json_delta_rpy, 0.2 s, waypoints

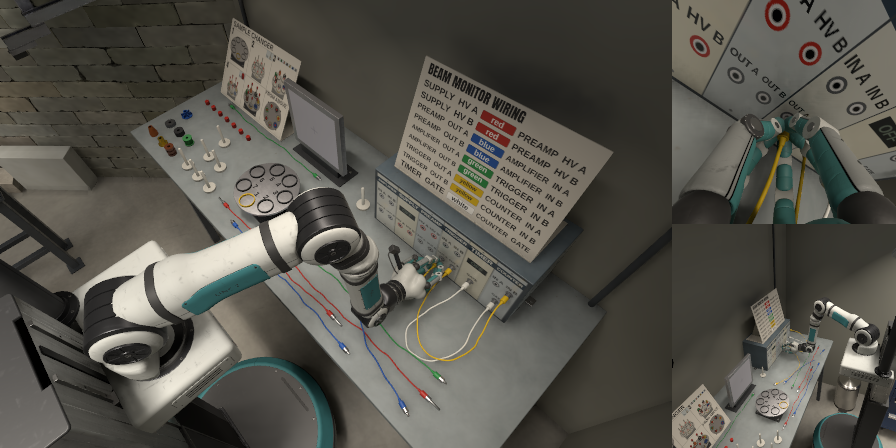R 692 -175 72, 96 -4 -29, -9 -98 -16, 9, tips 0 -11 147, 11 -3 148, 8 10 147, -8 12 147, -12 -5 148. Base. Camera 186 -435 1064, 34 46 -82, 74 -67 -7

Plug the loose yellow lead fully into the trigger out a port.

{"arm": {"position": {"x": 0.9, "y": -0.3, "z": -0.3}, "rotation": {"roll": -0.1, "pitch": 1.2, "yaw": -1.0}, "grip": 0.00, "thumb": {"thumb_x": 0.0, "thumb_y": 13.0, "thumb_z": -7.0}, "index": {"index_x": -20.0, "index_y": 6.0, "index_z": -12.0}, "middle": {"middle_x": -11.0, "middle_y": -15.0, "middle_z": -11.0}, "ring": {"ring_x": 12.0, "ring_y": -17.0, "ring_z": -12.0}, "little": {"little_x": 20.0, "little_y": 7.0, "little_z": -12.0}}, "base": {"forward": 0.2, "left": 0.0, "turn_left": 0.0}}
